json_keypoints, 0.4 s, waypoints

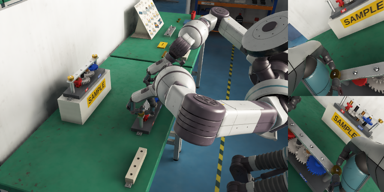R 666 -34 96, 3 1 -100, 91 40 3, 14, tips 24 34 134, 26 81 135, 8 54 93. L 647 229 96, 2 1 -100, -92 -40 -3, 14, tips 24 -34 133, 26 -81 136, 9 -54 93. Base. Camera 265 1194 877, 30 -78 -55, -93 -36 0
{"right": {"points": [662.3, -34.6, 215.7, 650.3, -40.6, 95.2, 681.0, -27.1, 96.2], "thumb": [24.2, 33.9, 133.8], "index": [26.0, 81.3, 135.3], "middle": [8.4, 54.5, 93.1]}, "left": {"points": [643.8, 227.1, 215.6, 631.3, 222.0, 95.2, 662.0, 235.3, 96.1], "thumb": [23.8, -34.0, 133.4], "index": [25.7, -81.4, 135.5], "middle": [8.6, -54.4, 92.9]}, "base": [0.0, 0.0, 0.000]}

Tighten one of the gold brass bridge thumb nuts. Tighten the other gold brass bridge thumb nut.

{"right": {"points": [662.0, -34.6, 215.0, 656.3, -37.9, 94.7, 674.6, -29.8, 95.3], "thumb": [24.9, 43.8, 128.6], "index": [27.8, 68.7, 129.4], "middle": [8.4, 53.4, 89.1]}, "left": {"points": [643.7, 227.0, 215.5, 637.4, 224.6, 95.3, 655.7, 232.6, 95.8], "thumb": [25.5, -43.4, 129.5], "index": [28.6, -67.7, 129.9], "middle": [8.6, -53.4, 88.9]}, "base": [0.1, 0.1, 0.001]}
